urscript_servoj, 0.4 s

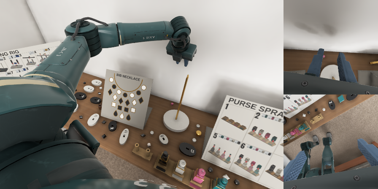R joints -21 137 35 115 -48 77 -137, 373 -242 413, 0 0 -100, 0 -100 0, 110. L joints 94 47 -93 82 -111 66 -133, 647 301 306, 55 7 -83, 12 -99 -1, 30. Torso joints 446. Base. Head 42 42. Camera 91 56 621, 55 50 -67, 67 -74 0
servoj([-0.3583, 2.3849, 0.6067, 2.0104, -0.8416, 1.3496, -2.3889]) # right
rq_move(0) # right
servoj([1.6423, 0.8197, -1.6234, 1.4339, -1.9445, 1.1572, -2.3203]) # left
rq_move(185) # left
set_torso([0.446])
set_base([0.000, 0.000, 0.0000])
set_head([0.7332, 0.7326])

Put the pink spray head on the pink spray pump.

servoj([1.4778, 0.8294, -1.6511, 1.3128, -1.9298, 0.9775, -2.4579]) # left
set_base([0.000, 0.000, 0.0001])
set_head([0.7318, 0.7326])
